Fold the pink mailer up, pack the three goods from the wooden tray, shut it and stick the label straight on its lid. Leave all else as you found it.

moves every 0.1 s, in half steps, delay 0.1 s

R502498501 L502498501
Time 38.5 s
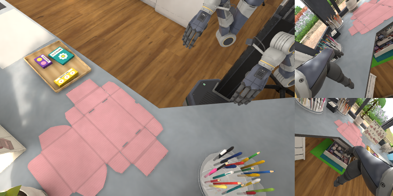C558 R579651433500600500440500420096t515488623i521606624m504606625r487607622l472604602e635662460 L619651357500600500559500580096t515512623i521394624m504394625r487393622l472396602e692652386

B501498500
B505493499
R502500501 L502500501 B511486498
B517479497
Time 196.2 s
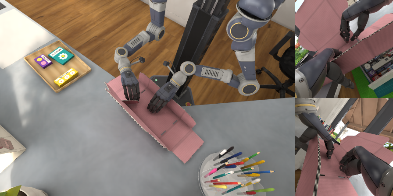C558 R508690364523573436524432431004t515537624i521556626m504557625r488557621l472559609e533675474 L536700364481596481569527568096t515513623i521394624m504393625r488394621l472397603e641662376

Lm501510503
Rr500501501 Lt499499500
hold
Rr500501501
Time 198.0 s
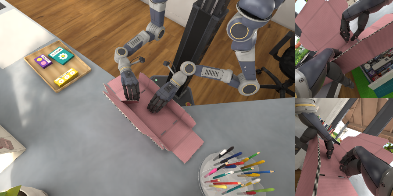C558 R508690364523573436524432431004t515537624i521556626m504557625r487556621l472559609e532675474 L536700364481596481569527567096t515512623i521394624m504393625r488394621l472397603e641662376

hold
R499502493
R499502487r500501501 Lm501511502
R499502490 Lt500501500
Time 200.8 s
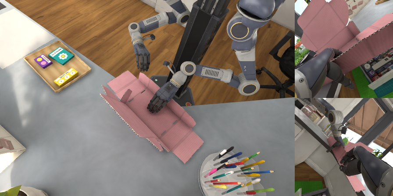C558 R522691411509573432529433431004t515537624i521556626m504557625r487557621l472559609e571655496 L536700364481596481569527567096t515512623i521394624m504393625r488394621l472397603e641662376

R535508461500502500500 Lm502512502
R520504477
R505502493
hold
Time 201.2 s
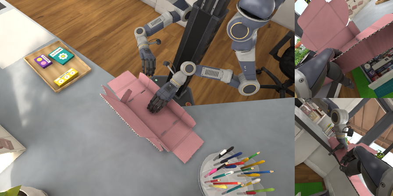C558 R527692406509573432528433431004t515537624i521556626m504557625r487557621l472559609e573653496 L536700364481596481569527567096t515512623i521394624m504393625r488394621l472397603e641662376

hold
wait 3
R497502497 Lm501512502
hold
hold
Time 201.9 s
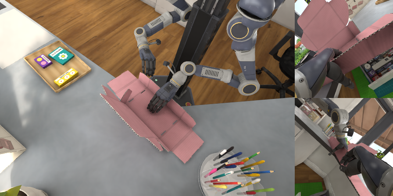C558 R527692406509573432528433431004t515537624i521556626m504557625r487557621l472559609e573653496 L536700364481596481569527567096t515512623i521394624m504393625r488394621l472397603e641662376

hold
R484498490502498499500
R469498482502494499500
R462500481502490499500 Lm501513503
R463500482502490499500 L501520502
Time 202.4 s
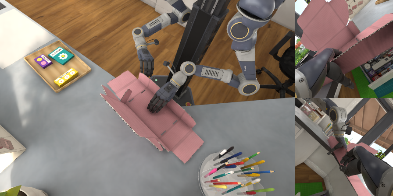C558 R521692403512574433530433432004t515537624i521556626m504557625r487557621l472559609e566659494 L536700364481596481569527567096t515512623i521394624m504393625r488394621l472397603e641662376

R467500481500490497500
R467502478500490497500
R469500474502486496500
R472500471502480496500
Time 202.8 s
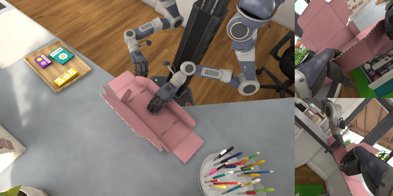C558 R516692399518573435534433434004t515537624i521556626m504557625r487557621l472559609e555667488 L536700364481596481569527567096t515512623i521394624m504393625r488394621l472397603e641662376

R474502470503476495500
R478502469503474495500r500500501
R485502468502472493500
R491502465502472493500
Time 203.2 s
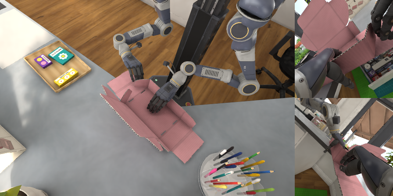C558 R511692393533573441544432441004t515537624i521556626m504557625r487557622l472559609e539674478 L535700364481596481569527568096t515512623i521394624m504394625r488394621l472397603e641662376

R497500466503472495500
R502498466505474493500
R509496468503476495500
R515496471500478497500
